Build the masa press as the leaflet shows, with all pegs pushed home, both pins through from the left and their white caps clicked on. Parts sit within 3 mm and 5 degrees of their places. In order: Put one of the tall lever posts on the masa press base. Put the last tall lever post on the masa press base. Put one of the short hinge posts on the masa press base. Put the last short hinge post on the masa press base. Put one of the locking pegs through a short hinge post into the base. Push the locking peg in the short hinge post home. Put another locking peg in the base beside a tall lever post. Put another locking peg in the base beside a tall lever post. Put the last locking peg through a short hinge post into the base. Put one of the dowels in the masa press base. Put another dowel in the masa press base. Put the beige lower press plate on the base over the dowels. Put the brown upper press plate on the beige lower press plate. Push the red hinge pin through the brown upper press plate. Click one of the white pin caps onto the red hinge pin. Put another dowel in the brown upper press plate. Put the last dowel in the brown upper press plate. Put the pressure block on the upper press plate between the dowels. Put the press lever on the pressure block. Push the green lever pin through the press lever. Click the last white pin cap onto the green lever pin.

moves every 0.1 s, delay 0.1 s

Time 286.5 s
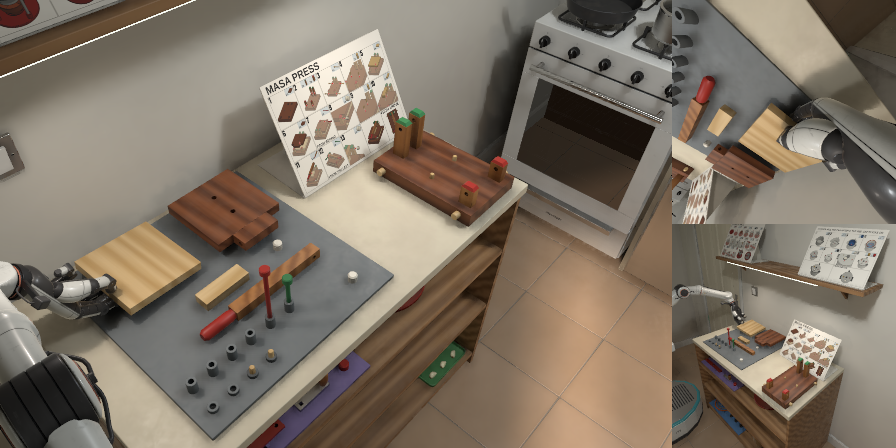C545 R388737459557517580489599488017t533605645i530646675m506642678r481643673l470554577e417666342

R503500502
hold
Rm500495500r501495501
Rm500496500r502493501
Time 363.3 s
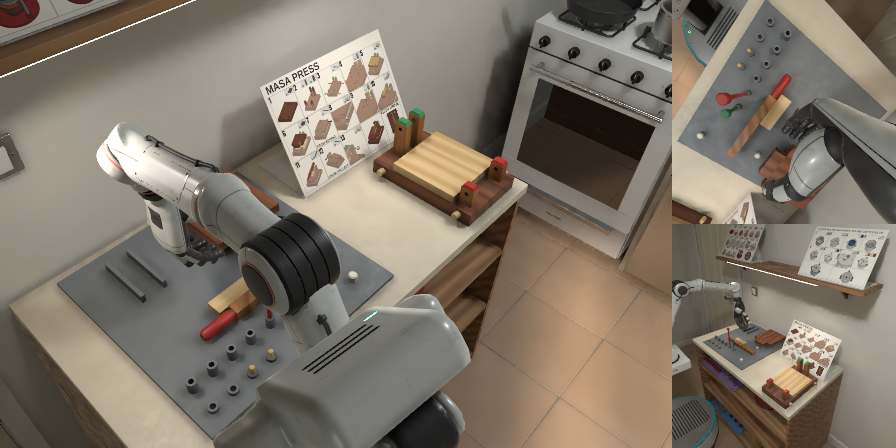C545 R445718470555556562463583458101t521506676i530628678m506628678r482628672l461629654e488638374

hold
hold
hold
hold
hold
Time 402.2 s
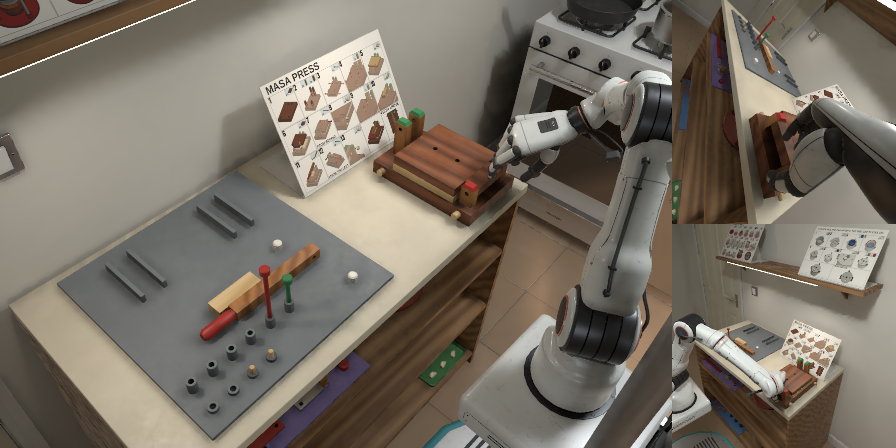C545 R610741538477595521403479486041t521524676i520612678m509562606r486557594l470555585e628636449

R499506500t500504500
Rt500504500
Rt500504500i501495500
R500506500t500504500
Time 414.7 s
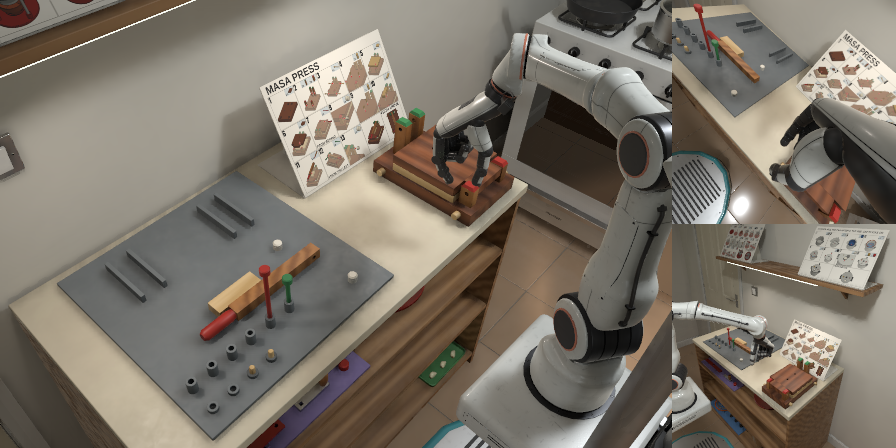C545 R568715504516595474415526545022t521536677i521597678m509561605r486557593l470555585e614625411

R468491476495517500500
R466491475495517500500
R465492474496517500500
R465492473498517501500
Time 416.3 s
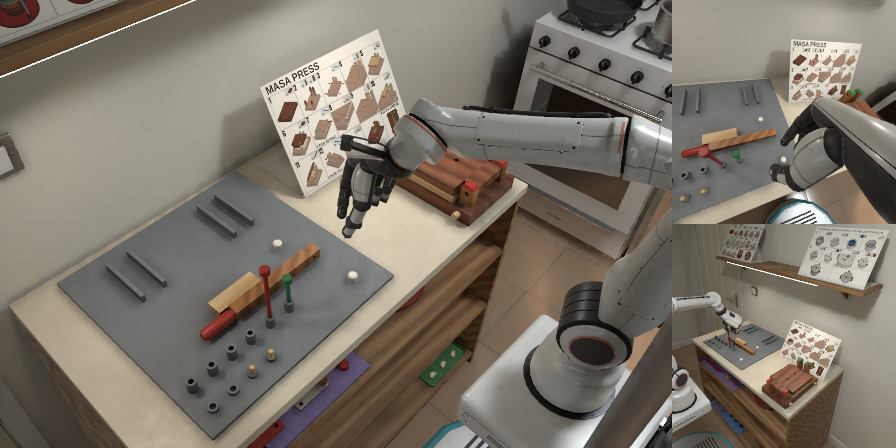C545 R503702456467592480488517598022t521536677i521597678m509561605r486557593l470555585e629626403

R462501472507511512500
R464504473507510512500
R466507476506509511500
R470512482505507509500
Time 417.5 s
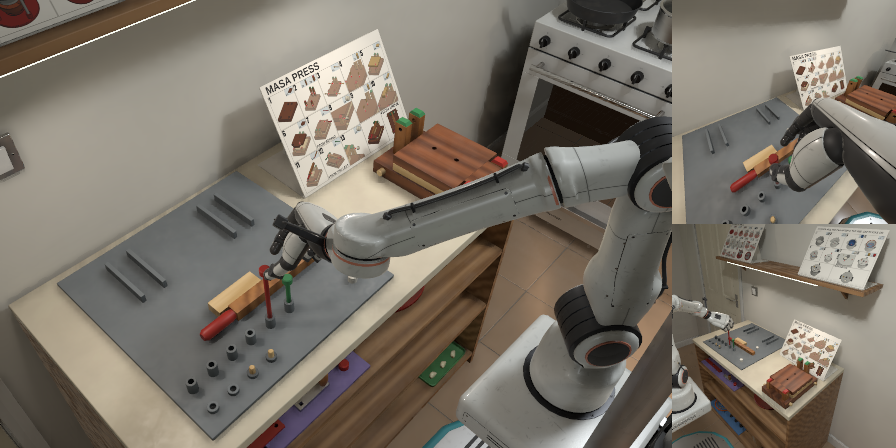C545 R474711441444583505509500600022t521536677i521597678m509561605r486557593l470555585e609625407

hold
R501499502
R502499502
R502499502
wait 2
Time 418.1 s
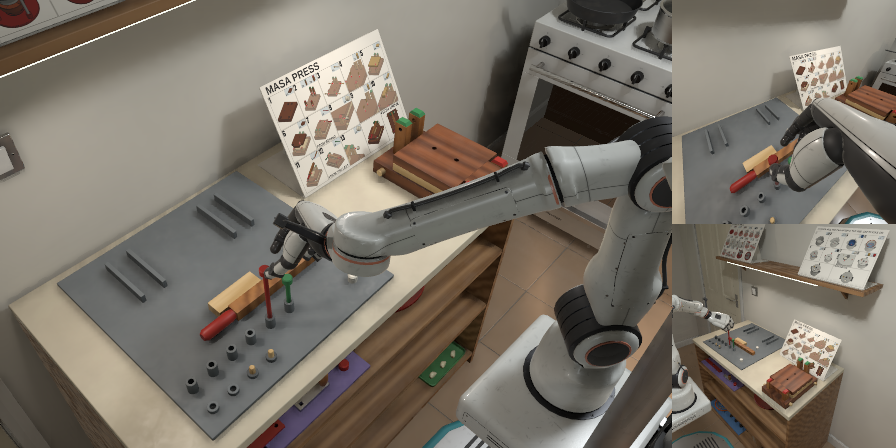C545 R474711441444583505509500600022t521536677i521597678m509561605r486557593l470555585e609625407

R500500500
R499502499
R497505499
R496507499
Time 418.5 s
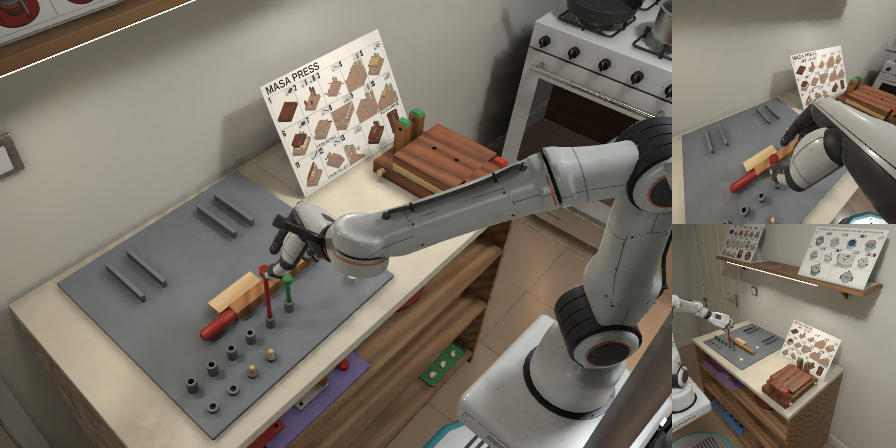C545 R473712441444583505509500600022t521536677i521597678m509561605r486557593l470555585e607625407

R496507499
R496508499
R496508499
R496507499
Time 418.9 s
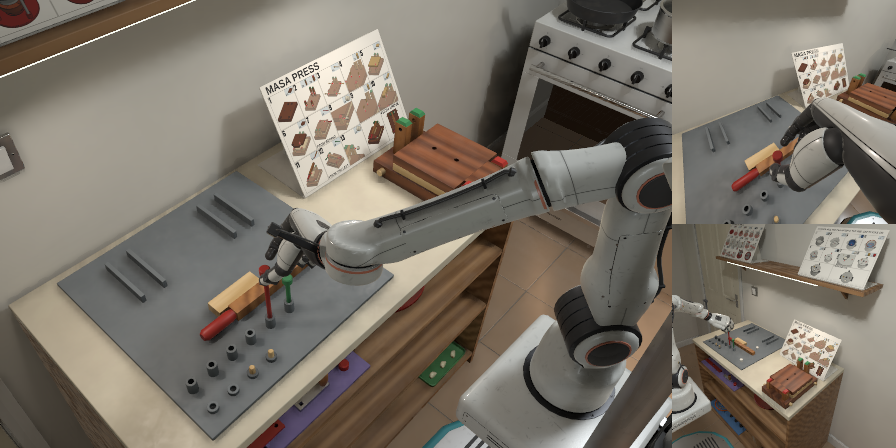C545 R471716440444583505509500600022t521536677i521597678m509561605r486557593l470555585e604626407

R498505500
R499503500
hold
hold
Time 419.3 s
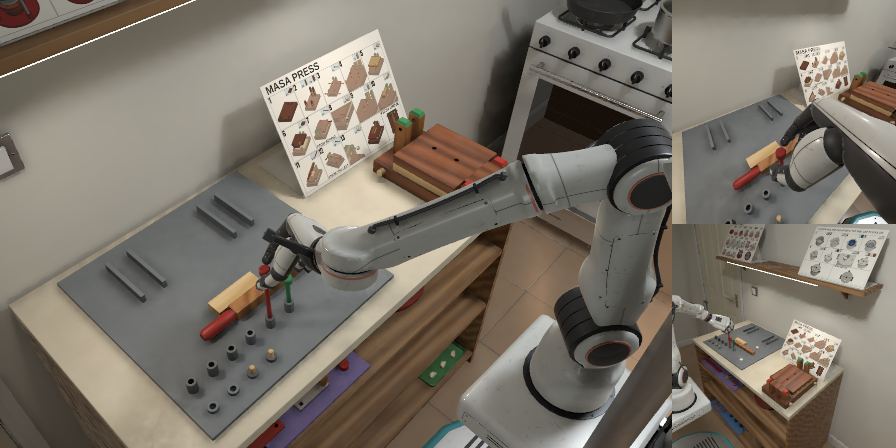C545 R469718440444583505509500600022t521536677i521597678m509561605r486557593l470555585e602626407

hold
R502500502t500503500i500497500
R503500503t500505500i500495500
Rt500505500i500495500
Rt500504500i500495500
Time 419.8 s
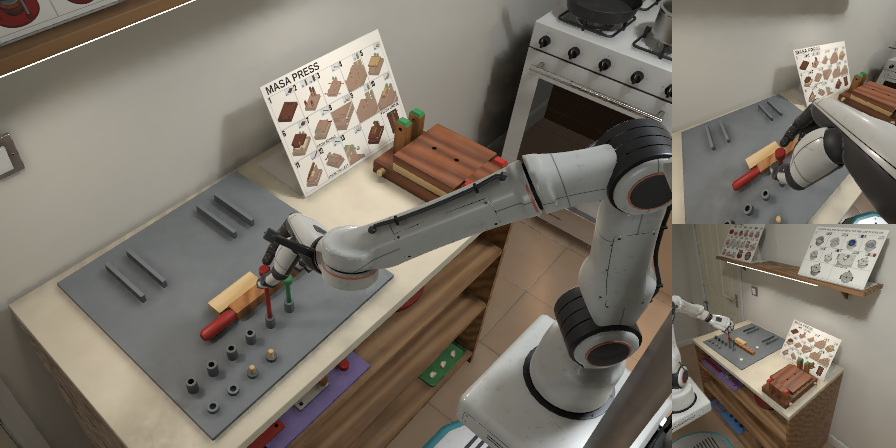C545 R470718441444583505509500600016t521540677i522593678m509561605r486557593l470555585e602626407

Rt500504500i500495500
Rt500504500i500495500
Rt500504500i500494500
Rt500504500i501494500
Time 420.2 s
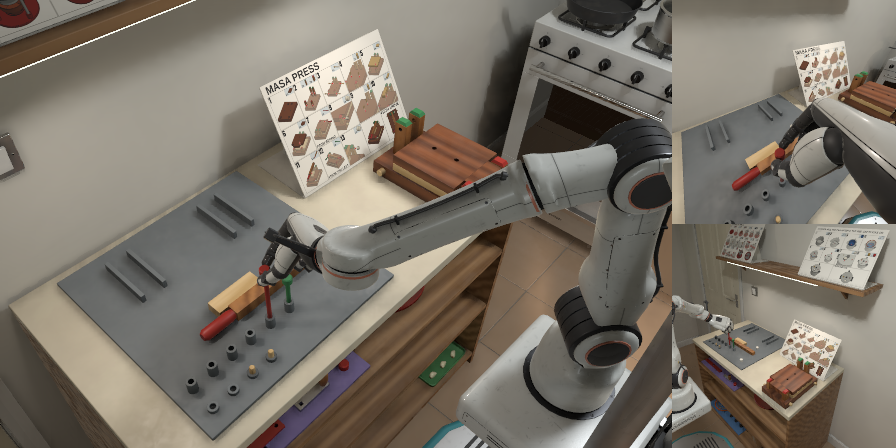C545 R470718441444583505509500600008t521545677i522587678m509561605r486557593l470555585e602626407

Rt500504500i501494500
Rt500505498i501494498
Rt501517495i502483494m500500496r500500497l500501497
Rt503528490i505474489m500499495r500500496l501500496
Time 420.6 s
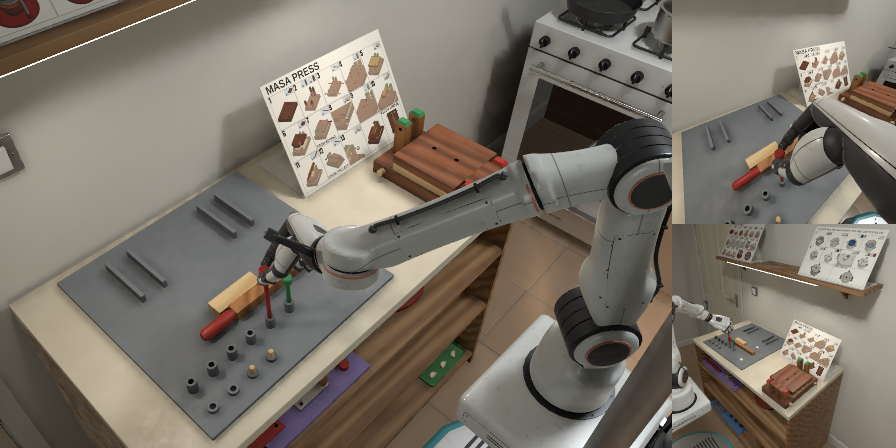C545 R470718441444583505509500600005t521546676i522584678m509562605r486557593l470555584e602626407

R501498501t503530489i505472488m500500495r500500496l501501496
R501496501t504531489i505471488m500500495r500500496l501501496
R502493501m500500495r500500496l501501496
R502491501t504530489m500500496r500501496l500501497
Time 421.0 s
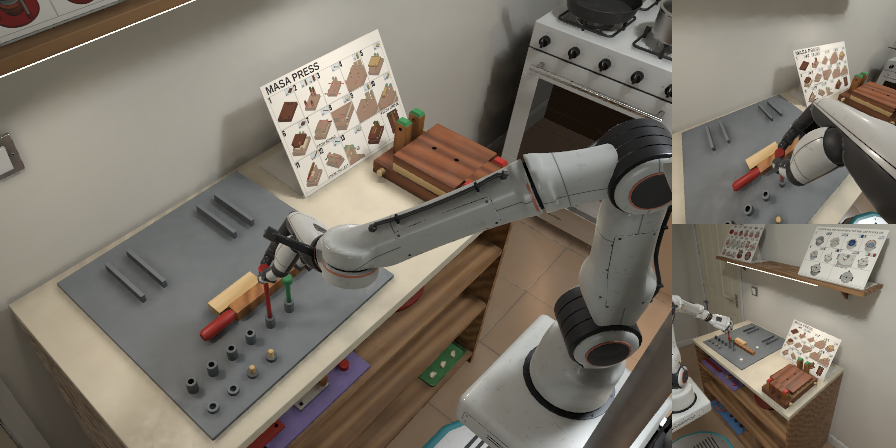C545 R470717441444583505509500600003t521548676i525584678m509561597r486557587l471557578e603626407

R501488501i503470487m500500496r500501496l500500497
R501479501m500500496r499501496l500500497
R501469500t504528490m500500496r499501496l500501497
R503461499501499499500
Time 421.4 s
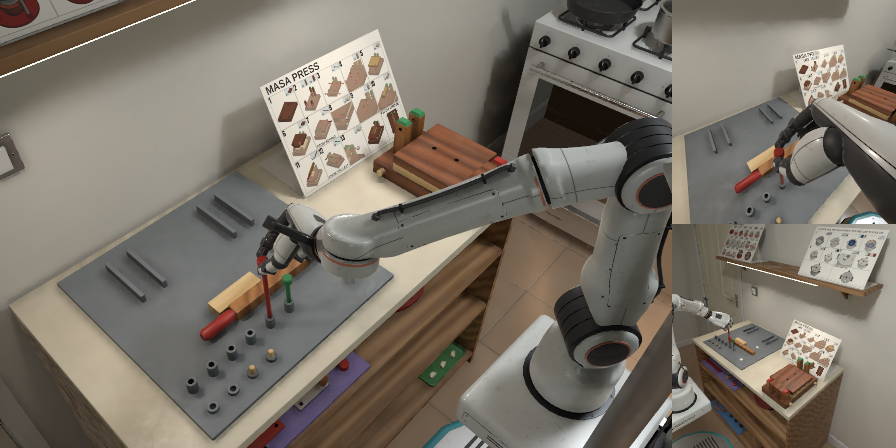C545 R470708441444583505509500600000t518550675i532582678m509561592r486558582l470557574e606625407

R505459498500498497500t509527490i496471487m500502498r500502498l500501498
R510462497500496494500t511527490i496471487m500502498l500501498
R516466497500494491500
R520477501501492489500t510530489i505473489m500501499r499502499
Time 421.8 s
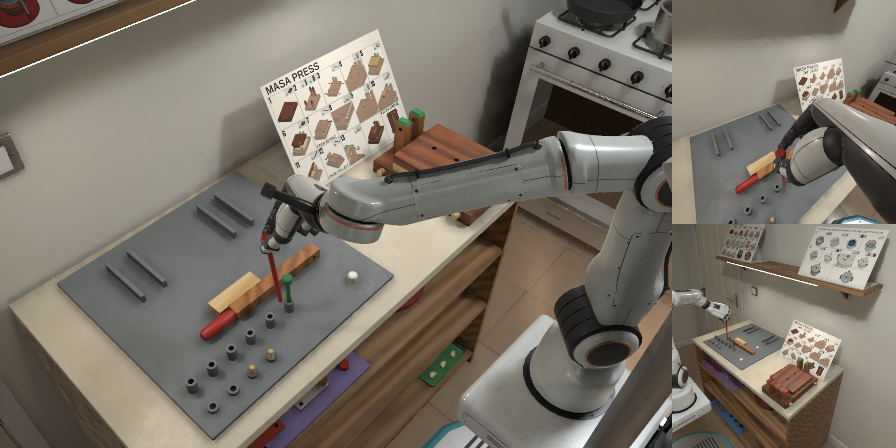C545 R474692439451587502503499600004t522548676i522582678m509563589r486560580l469559572e612625407

R522488508501492487500
R524498514502492485500
R526505517503492485500t504530489
R526507518503491485500
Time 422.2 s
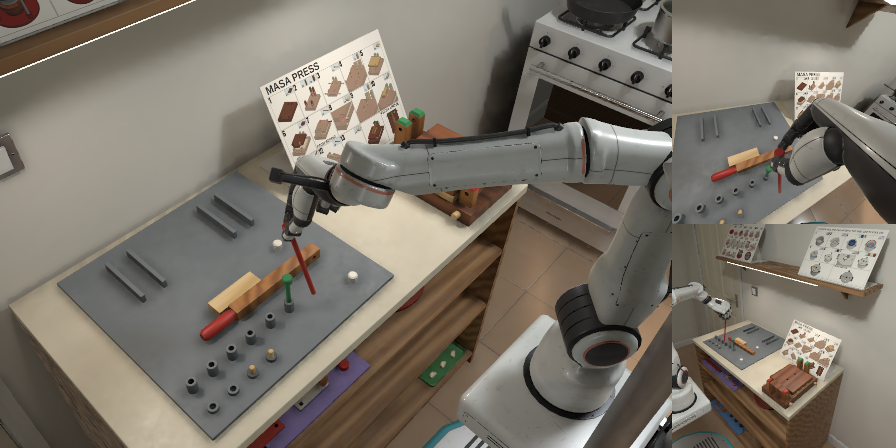C545 R485691444470595500490497599004t525548676i523583678m510564589r485561580l469559572e616625407

R526506519503491485500
R526506518503492484500
R527507518503492484500
R525507517503492485500
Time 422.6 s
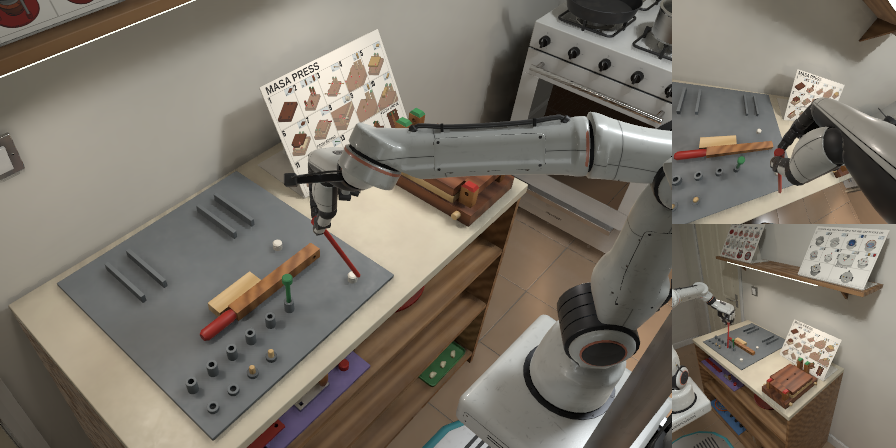C545 R498694452493600501476497597004t525548676i523583678m510564589r485561580l469559572e618625407

R526508518503492485500t502530489
R526509518504492484500
R526510517504492485500
R525514517505492485500
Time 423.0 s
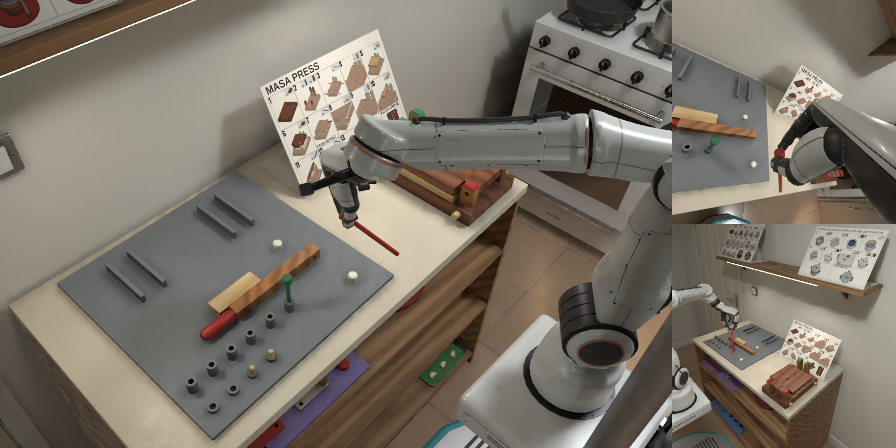C545 R510698460515599507464499593004t524548676i523583678m510564589r485561580l469559572e619625407

R524518517506491485500
R521523515507491485500
R519526514507492486500
R518526513507492486500
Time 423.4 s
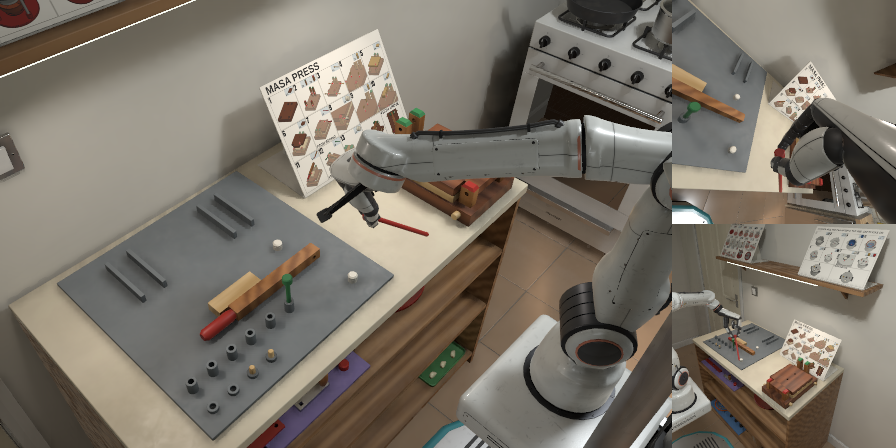C545 R520707467534592518452500588004t524548676i523583678m510564589r485561580l469559572e618625407

R519526514508491486500
R519526513508491487500
R519527513507491487500
R520527513507491486500
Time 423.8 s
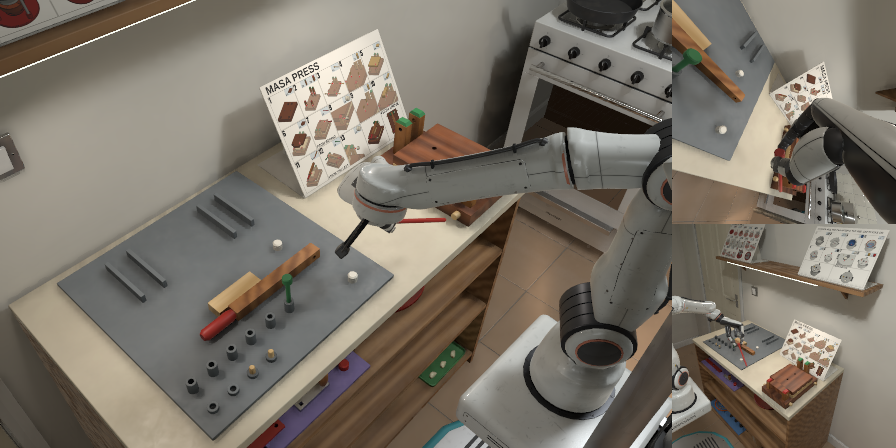C545 R529718474549581534441502581004t524548676i523583678m510564589r485561580l469559572e615625407

R520526513507492487500
R520527513507492487500
R520529514507491487500
R519529514506492488500
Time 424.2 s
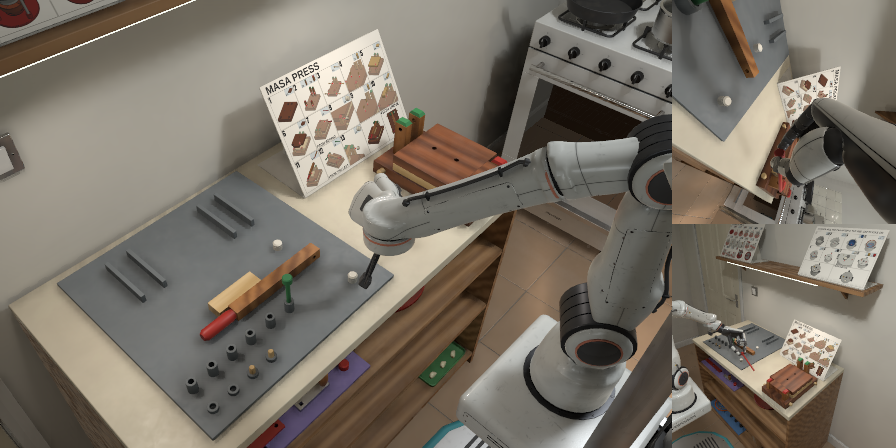C545 R538730481558566548432507573004t524548676i523583678m510564589r485561580l469559572e610625409

R520528515505493490500
R518527516504496495500
R517526516502498498500
R514521513
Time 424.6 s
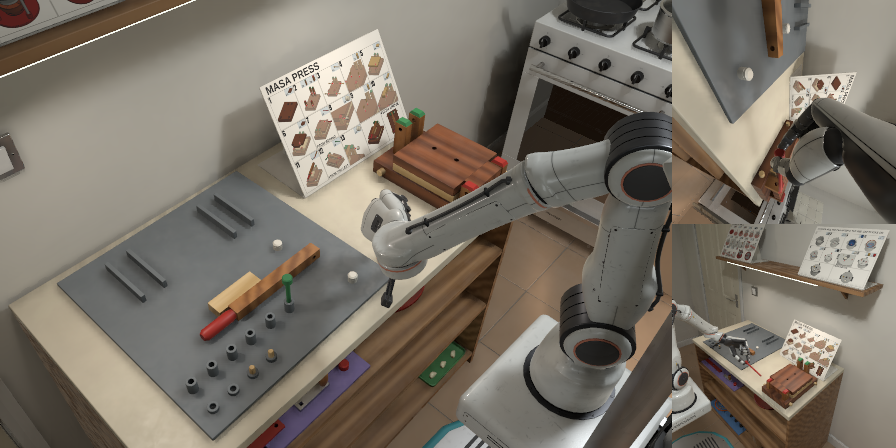C545 R545741488562556555428511569004t524548676i523583678m510564589r485561580l469559572e603626411

R510514509
R505506505
R502501501t502530489i505472489
hold
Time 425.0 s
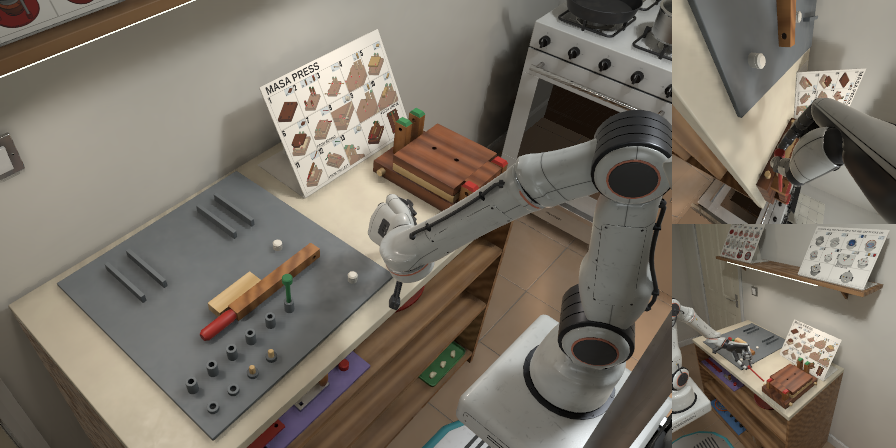C545 R548745491561556555428511569004t524548676i524583678m509564589r485561580l469559572e602626412

hold
R501500500i500471487
hold
Rt508529490i504471488
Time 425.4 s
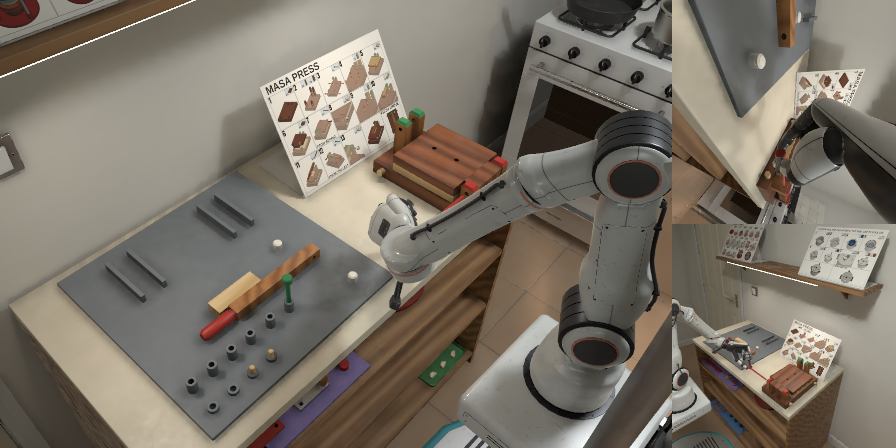C545 R548745490561556555428511569003t520549676i522583678m510564589r485561580l469559572e602626412

R502499501
R503499502500501500500
R504498503501501500500
R504498504
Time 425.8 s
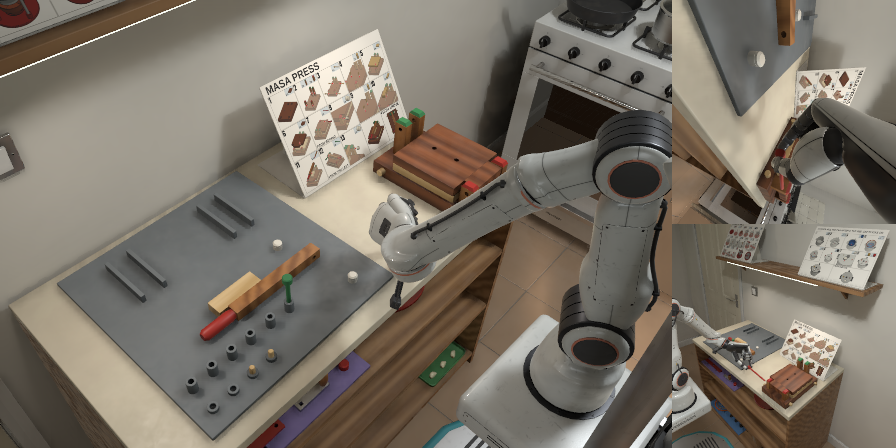C545 R549745491562556555428510569004t522548676i522583678m510564589r485561580l469559572e602626412

R505499504501501499500
R505499504
R503499503
R502499501
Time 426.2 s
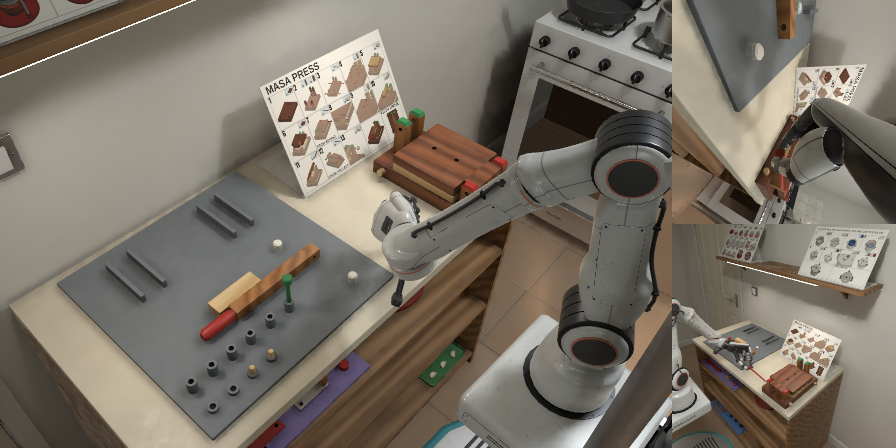C545 R550745493563555555429511570004t522548676i522583678m510564589r485561580l469559572e602626412

R502499500
R501499500
hold
hold
hold
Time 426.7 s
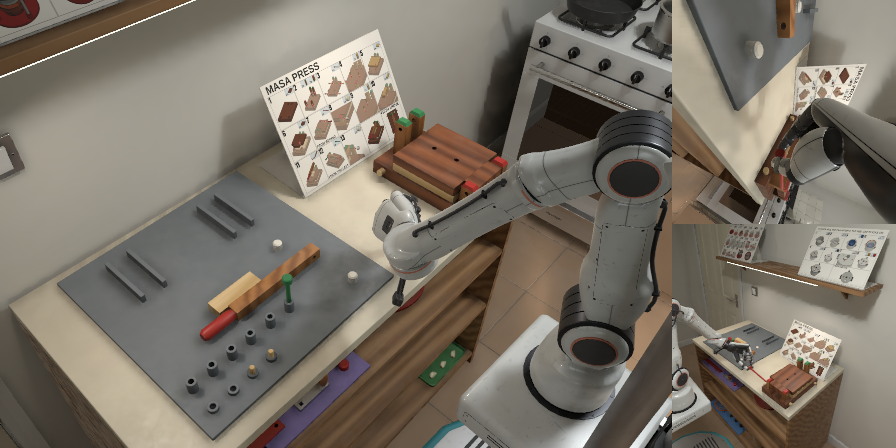C545 R550745493563555555429510570004t522548676i522583678m510564589r485561580l469559572e602626412

hold
R501500499
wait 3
Rt505527490i504474490
R501500500500499500500t505526491i504476491
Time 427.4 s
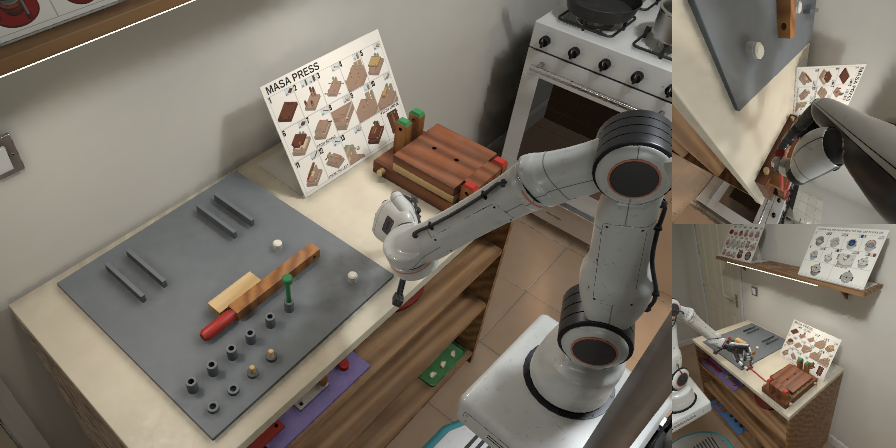C545 R551745493563555555429510570004t522548676i522583678m510564589r485561580l469559572e602626412

R501500500499498501500t505525491i504477491
R501499500499497501500t504523492i504478492
R501499500499497501500
R502500500499496501500t503522492
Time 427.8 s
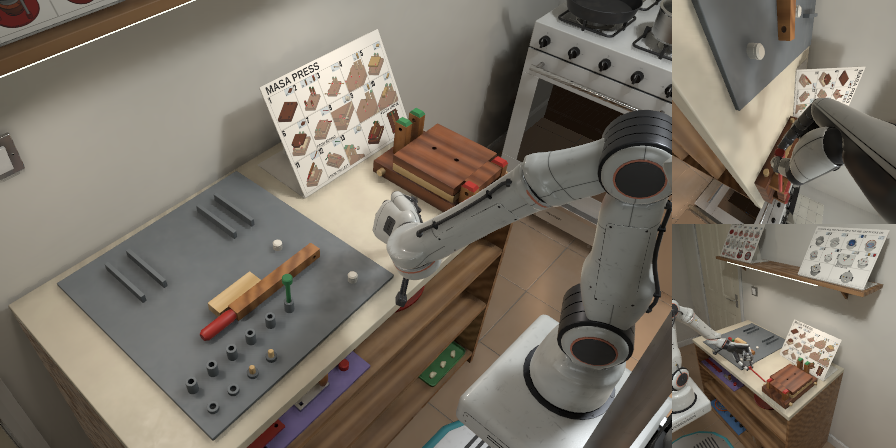C545 R550745493560556557427511567004t523548676i523583678m510564589r485561580l469559572e605626411

R501500500499496501500i503479492
R501500499499497501500
R501500499499498501500
R501500500
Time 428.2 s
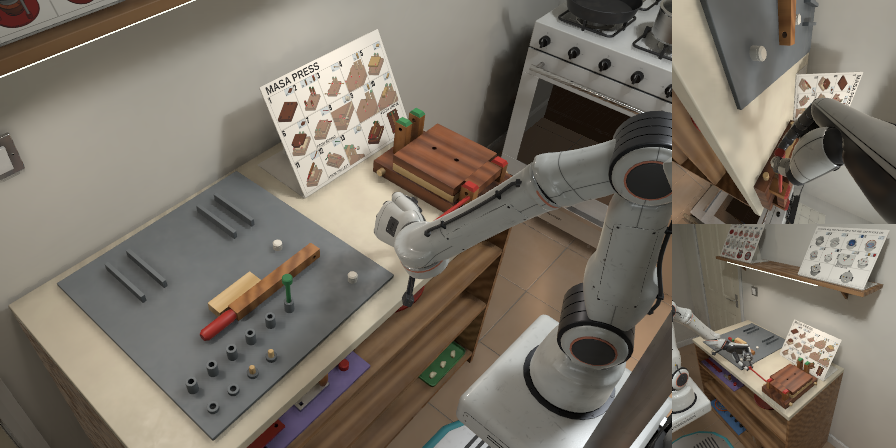C545 R550745492556558559423511563004t523548676i522583678m510564589r485561580l469559572e608625410

R500499500500499500500
hold
hold
Rt502521493
hold
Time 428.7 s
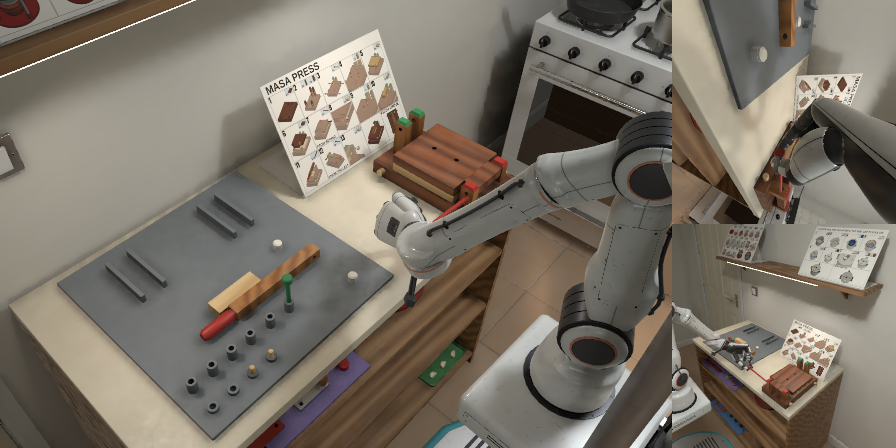C545 R550745492556558559423511563004t523548676i522583678m510564589r485561580l469559572e608625410

hold
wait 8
R501500501
R501500501500499500500
R501500500
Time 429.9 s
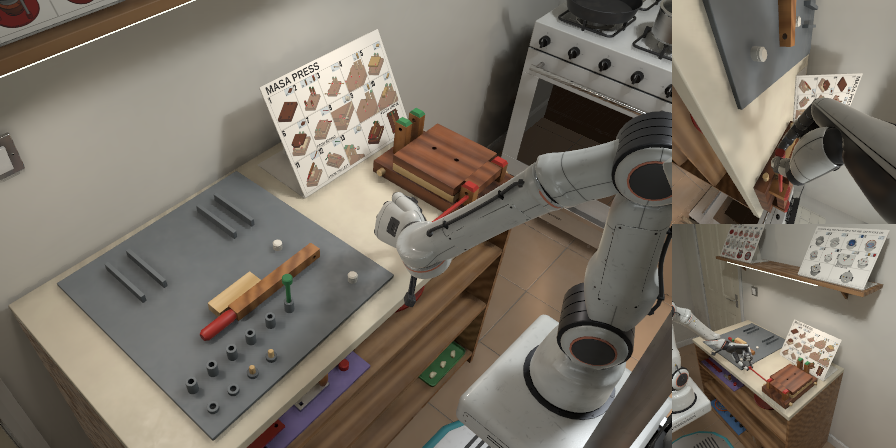C545 R550745493556558559423511562004t523548676i522583678m510564589r485561580l469559572e608625410

R502500500500498500500
hold
R501499500500498500500
hold
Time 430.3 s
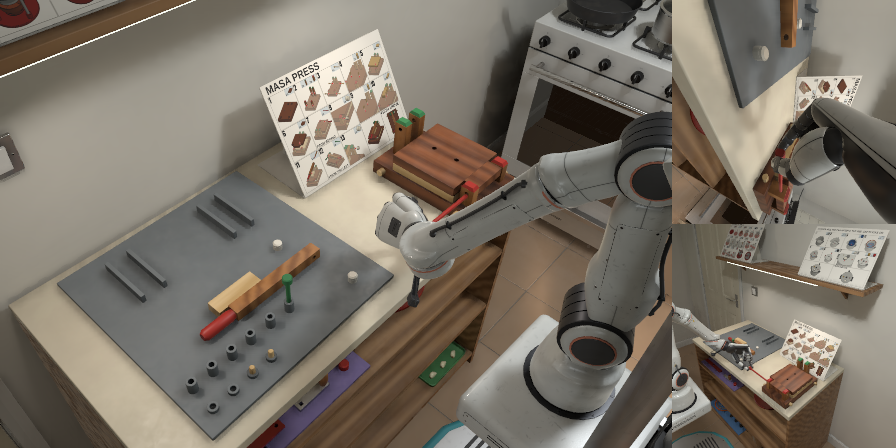C545 R550745493555558561421511561004t523548676i522583678m510564589r485561580l469559572e609625410

R501500500
hold
hold
hold
R502499501500499500500
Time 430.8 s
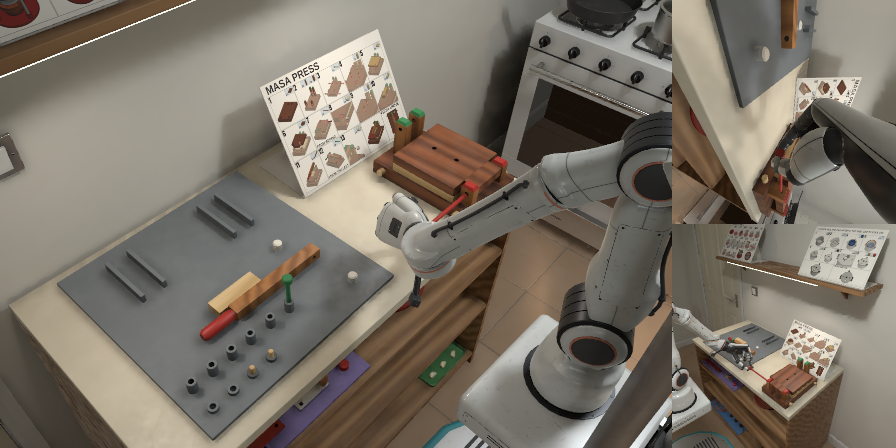C545 R550745493554558561421511560004t523548676i522583678m510564589r485561580l469559572e610625410

R503499501
R503499502
R503499503
R503499503
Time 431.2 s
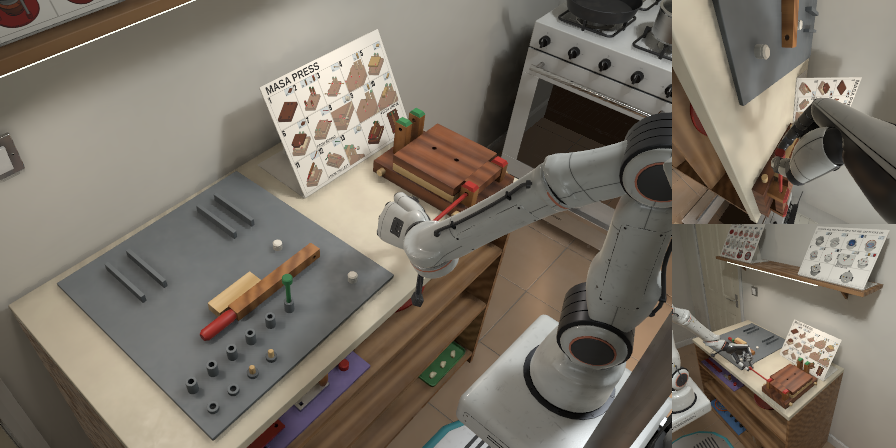C545 R551745494553558562420511559004t523548676i522583678m510564589r485561580l469559572e611625409

R503500503
R503499503t501521493
R503499503
R504499504
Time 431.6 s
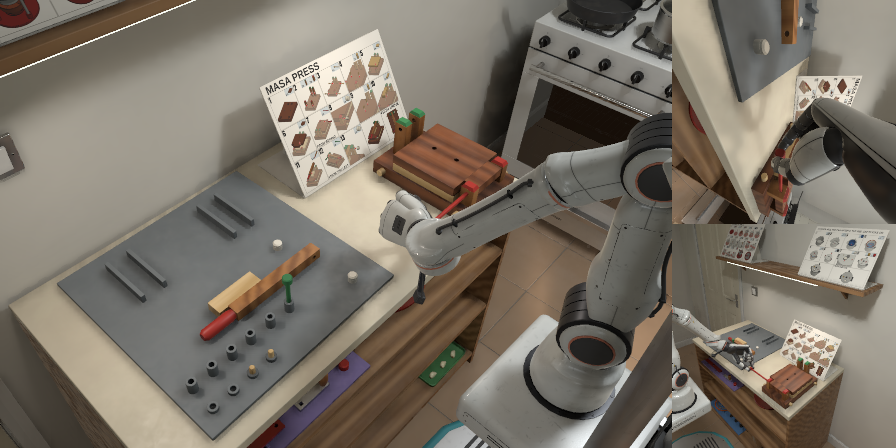C545 R552745495553558562420511559004t522548676i522583678m510564589r485561580l469559572e611625409

R504500505
R505500505
R505500504
R504500503
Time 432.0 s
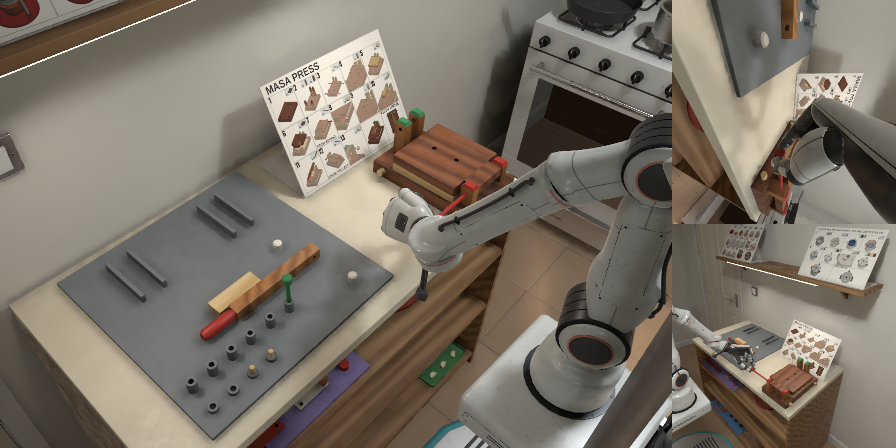C545 R554745497554558562420511559004t522548676i522583678m510564589r485561580l469559572e612625409

R504500503500500499500
R504500503
R503499503
R503499502499499500500
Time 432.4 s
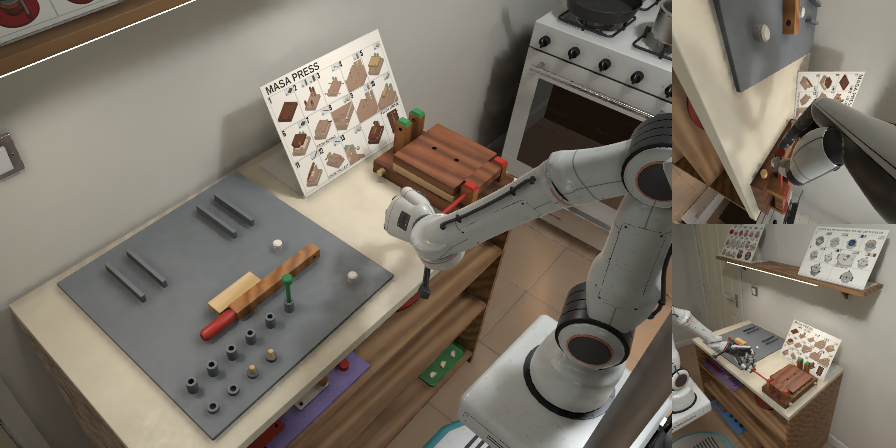C545 R556745498554557562420512559004t522548676i522583678m510564589r485561580l469559572e612625409

R503499502
R504500503
R503500503500500499500
R502500502
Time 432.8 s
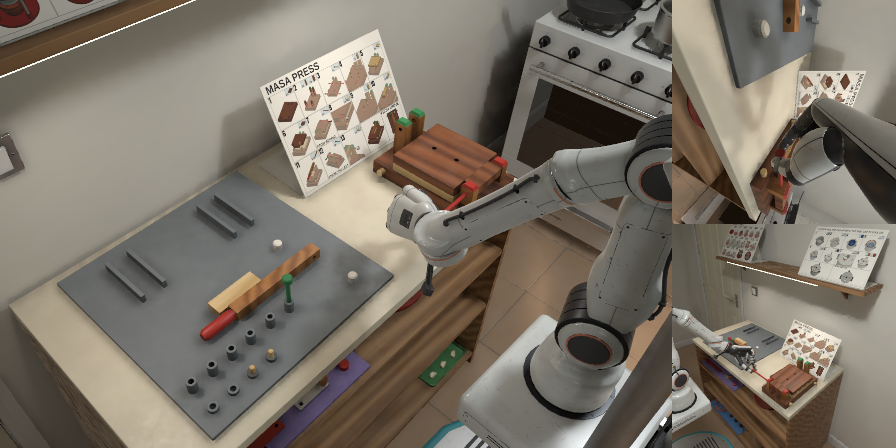C545 R557745499554558561420513558004t522548676i522583678m510564589r485561580l469559572e613625409

hold
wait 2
R503499502
R505499504
R506500506
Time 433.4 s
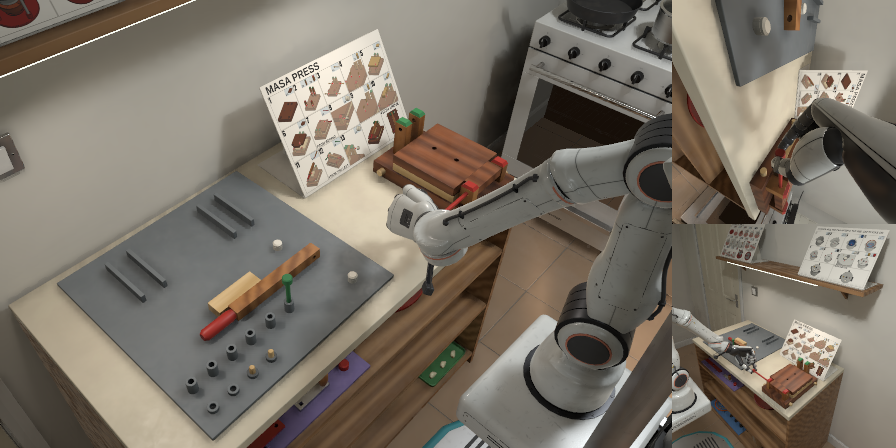C545 R557745500554557561420513559004t522548676i522583678m510564589r485561580l469559572e613625409

R507500507499500499500
R509500508
R509499509
R509499509500500500500
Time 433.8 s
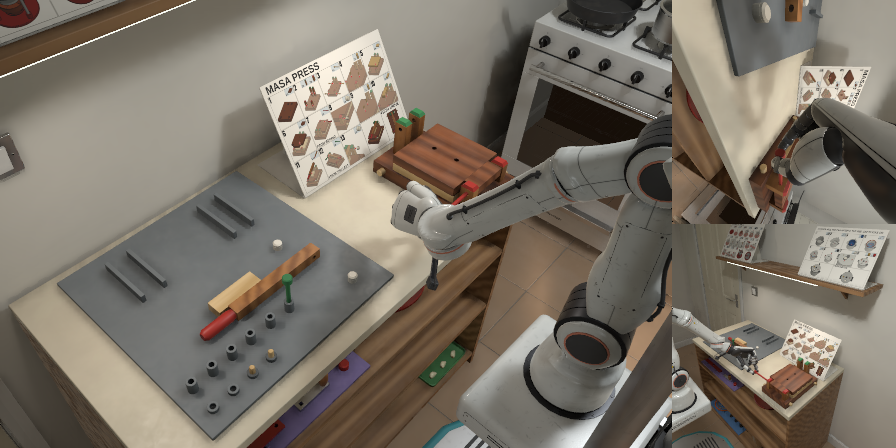C545 R561745503555557561420515559004t522548676i522583678m510564589r485561580l469559572e613625409

R510499509499500499500
R510500510
R510500510
R509500510500500499500
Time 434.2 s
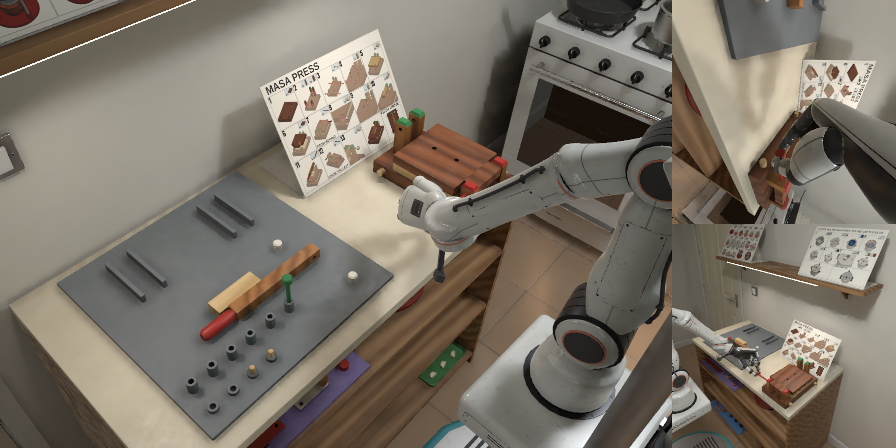C545 R565745507556558560420516558004t522548676i522583678m510564589r485561580l469559572e614625408

R509499510
R509499510
R509499509499500500500
R508499508
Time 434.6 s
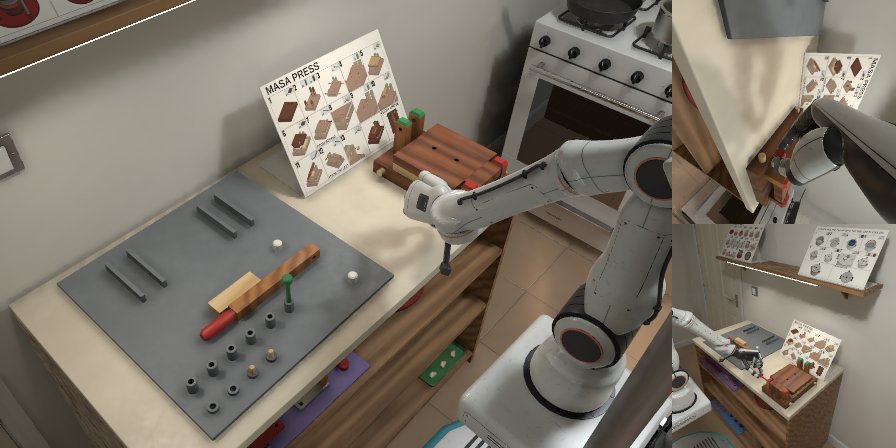C545 R568745512556557559421517558004t522548676i522583678m510564589r485561580l469559572e614625409

R507499508
R507499507500500499500
R506499506
R505499504
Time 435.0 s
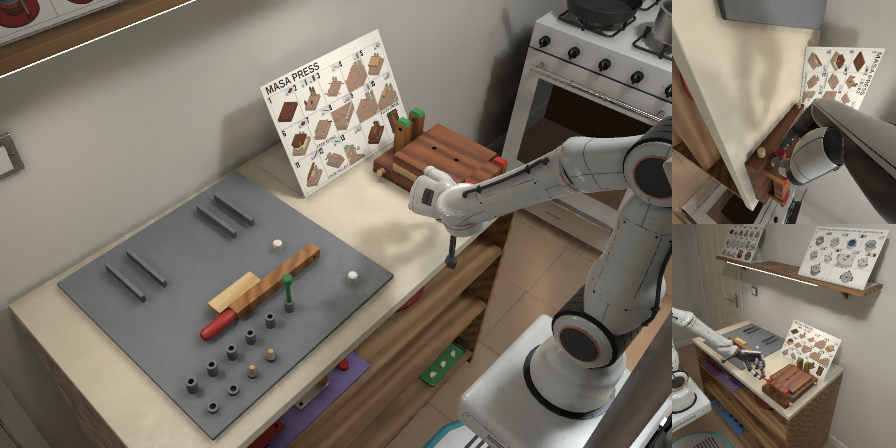C545 R572745515557558559421519558004t522548676i522583678m510564589r485561580l469559572e613625409

R504499503
R504500503
R503500503
R503500503
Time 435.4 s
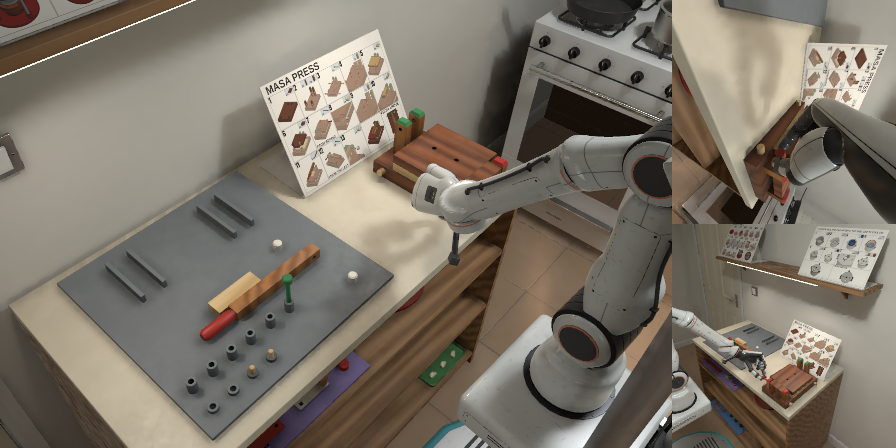C545 R573745517557557559421519558004t522548676i522583678m510564589r485561580l469559572e613625409

R503500503
R503500502
R503499502
R503499502
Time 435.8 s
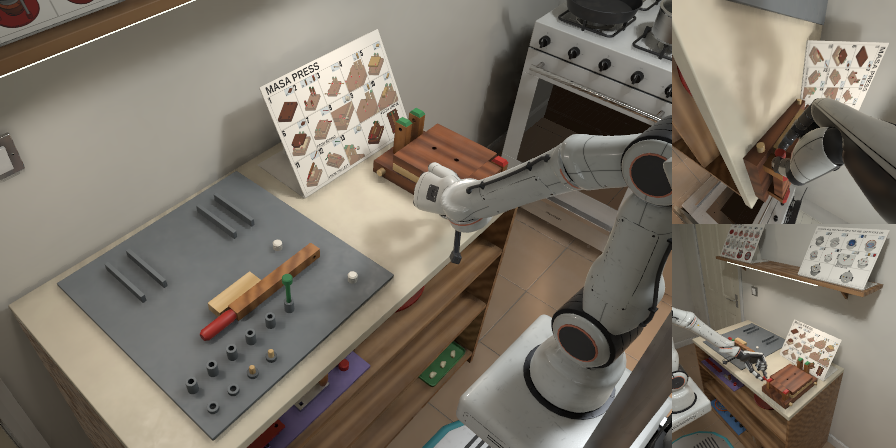C545 R574745518557557559421519558004t522548676i522583678m510564589r485561580l469559572e613625409

R503499503
hold
hold
hold
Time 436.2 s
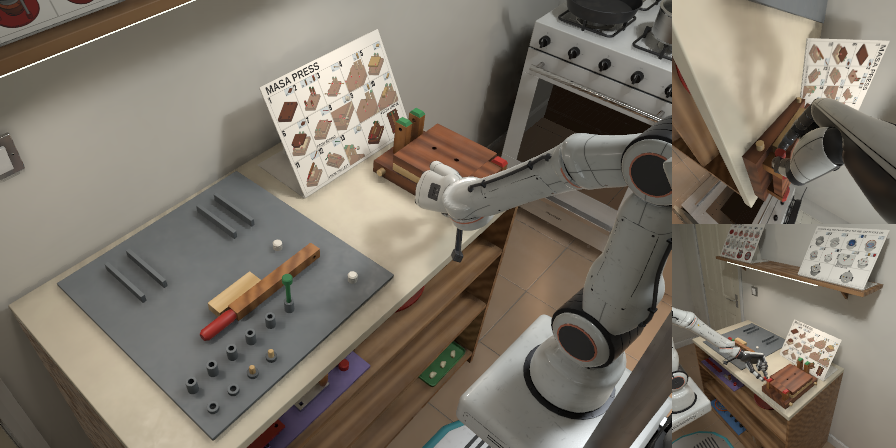C545 R575745519557557559421519559004t522548676i522583678m510564589r485561580l469559572e613625409

hold
Rt501516495i503484494
Rt500505499i501494499
Rt500499500i500501500
Rt500499500
Rt500498500i499501500
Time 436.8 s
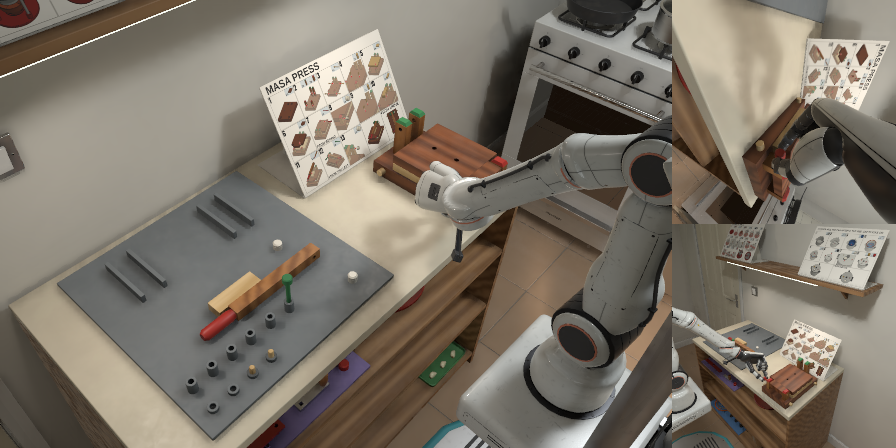C545 R575745519557557559421519558007t522546676i522585678m510564589r485561580l469559572e613625409

Rt500498500i499502500
Rt500495500i499506500m500499502r500499502l500499502
Rt500494500i499507499m500501505r500500505
Rt500497500i500505500m499500507r500499506l500499506
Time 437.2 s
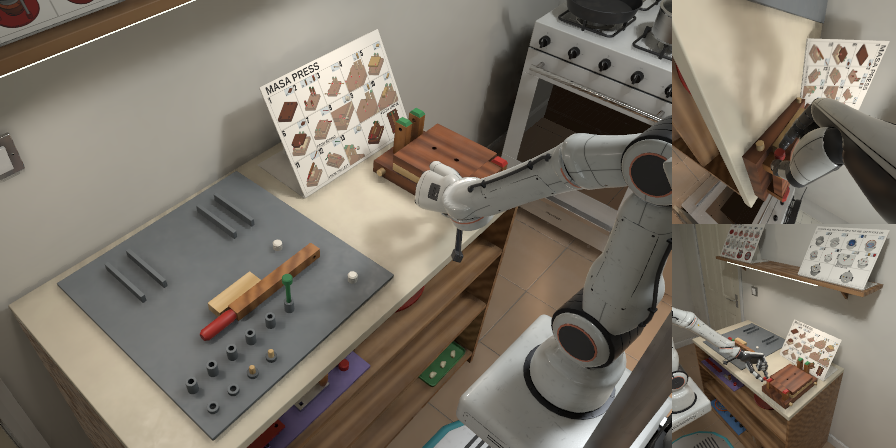C545 R575745519557557559421519558014t522541676i521591678m510564591r485560582l468558573e613625409

Ri500502500m500496508r500499504l502496506
Rm499498509r501496506l501498507
Rm500500507r500498506l501499506
Rm500502505r500499506
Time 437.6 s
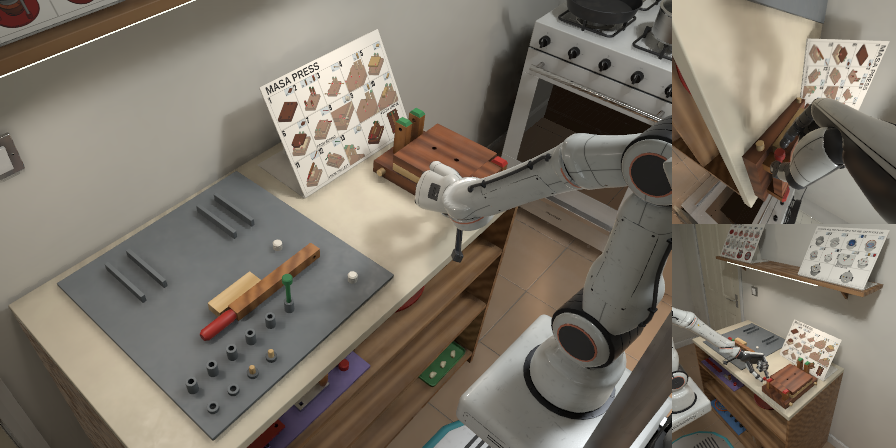C545 R575745519557557559421519558015t522541676i522593678m509561602r486557590l469555582e613625409

Rm500500503r500500503l501500503
Rm500500502r500500502
R499500498
R498500497r500500501
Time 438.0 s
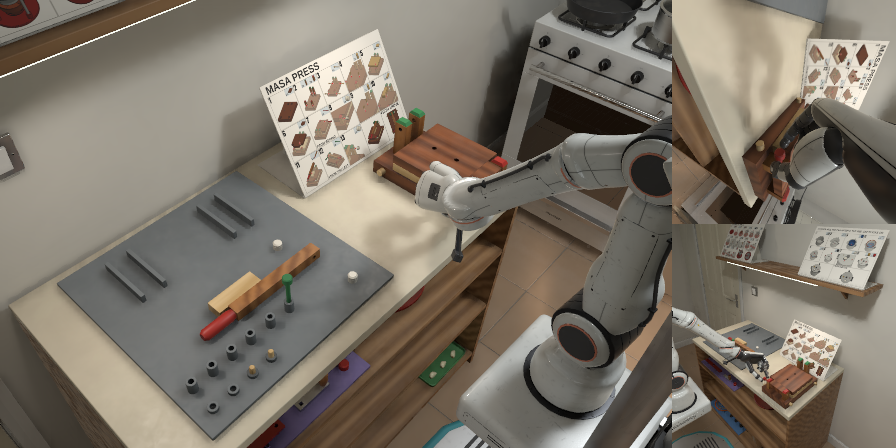C545 R575745518557557559421519558015t522541676i522593678m509562605r486557593l470555585e613625409

R496499495
R494499493
R493499492
R493500493
